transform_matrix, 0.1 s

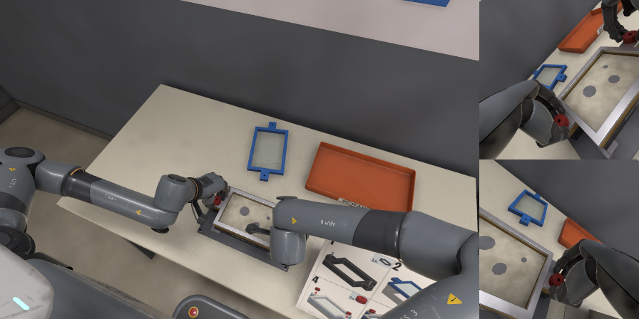R 442 -173 944, 0 0 -100, 99 -13 0, 22, tips 17 26 123, 25 65 124, 6 65 124, -13 42 57. L 445 61 944, 0 0 -100, -95 31 0, 22, tips 16 -26 124, 25 -64 124, 6 -65 124, -14 -43 56. Base. Camera 156 -164 1699, 50 24 -83, 39 -92 -3
right matrix: 0.134 0.991 0.002 0.442 0.991 -0.134 -0.002 -0.173 -0.001 0.002 -1.000 0.944; gripper: 0.022; thumb: 0.017 0.026 0.123; index: 0.025 0.065 0.124; middle: 0.006 0.065 0.124; ring: -0.013 0.042 0.057
left matrix: -0.309 -0.951 0.001 0.445 -0.951 0.309 0.000 0.061 0.000 -0.001 -1.000 0.944; gripper: 0.022; thumb: 0.016 -0.026 0.124; index: 0.025 -0.064 0.124; middle: 0.006 -0.065 0.124; ring: -0.014 -0.043 0.056
base: 0.000 0.000 0.000

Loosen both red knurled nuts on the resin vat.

right matrix: 0.540 0.842 0.000 0.443 0.842 -0.540 -0.002 -0.172 -0.002 0.002 -1.000 0.944; gripper: 0.028; thumb: 0.017 0.023 0.123; index: 0.026 0.069 0.124; middle: 0.006 0.070 0.124; ring: -0.013 0.042 0.058
left matrix: -0.682 -0.732 -0.001 0.445 -0.732 0.682 0.006 0.062 -0.003 0.005 -1.000 0.944; gripper: 0.027; thumb: 0.016 -0.022 0.124; index: 0.026 -0.069 0.124; middle: 0.006 -0.069 0.124; ring: -0.014 -0.043 0.057
